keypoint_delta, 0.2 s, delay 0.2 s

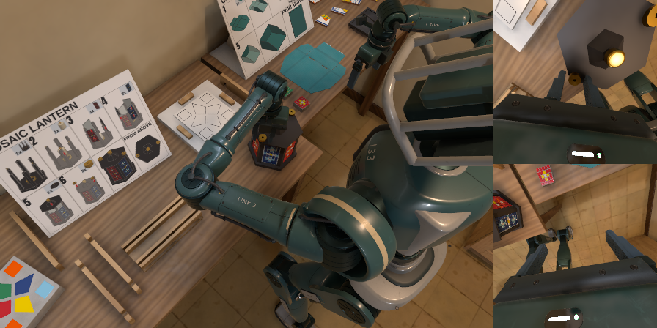R 399 806 804, 0 100 0, 74 0 67, 110. L 101 887 622, -1 100 -1, 99 1 -13, 35. Base. Camera 1039, 5 86 51, 100 -6 0

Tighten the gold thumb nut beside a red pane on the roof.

L500500500487500501513500498 B500500500
